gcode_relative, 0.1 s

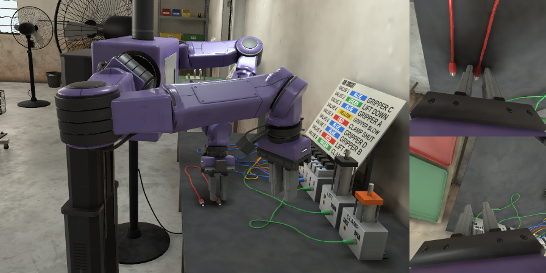R 427 -360 213, 14 14 -98, -70 72 0, 23. L 288 -19 21, 9 -27 -96, 95 32 0, 23. Base. Camera 305 -1079 541, -6 95 -30, 100 8 5

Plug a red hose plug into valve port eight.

T2 G91 G1 X0.3 Y-0.3 Z-0.9
